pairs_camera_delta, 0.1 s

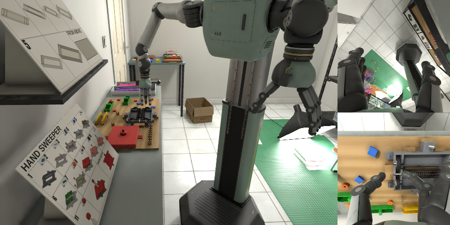R -146 -78 1409, 0 93 37, 11 37 -92, 37, tips 0 -28 145, 23 102 129, 0 26 147, -23 102 129. L 295 10 570, 0 91 41, -72 -29 63, 126, tips 0 76 145, 23 -74 147, 0 -74 147, -23 -74 147. Base. Camera 1400, 0 -91 -41

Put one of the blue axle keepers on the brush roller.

R: position x=-23 y=-16 z=+40 rotation rx=-0.6 ry=-10.4 rz=-4.8 grip=+1 thumb thumb_x=+0 thumb_y=-1 thumb_z=+0 index index_x=+0 index_y=+0 index_z=+0 middle middle_x=+0 middle_y=+0 middle_z=+0 ring ring_x=+0 ring_y=+0 ring_z=+0 | L: position x=+0 y=+0 z=+0 rotation rx=+0.1 ry=+0.0 rz=+0.0 | base forward=+0 left=+0 turn_left=+0.0
